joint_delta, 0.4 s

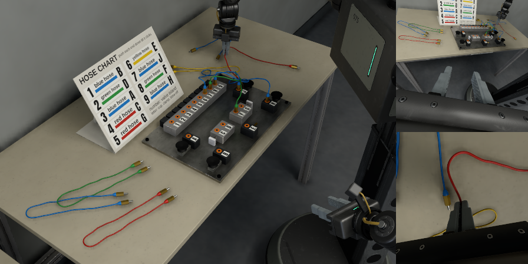R joints 81 77 -121 75 -50 8 24, 358 -679 44, 0 0 -100, -93 38 0, 2. L joints 129 101 -123 111 -58 44 -133, 385 436 329, 30 -81 -50, -94 -34 0, 40. Torso joints 870. Base. Camera 825 1119 1232, -14 -73 -67, -98 18 1

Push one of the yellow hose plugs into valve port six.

R503509501491495507488498 B500500500
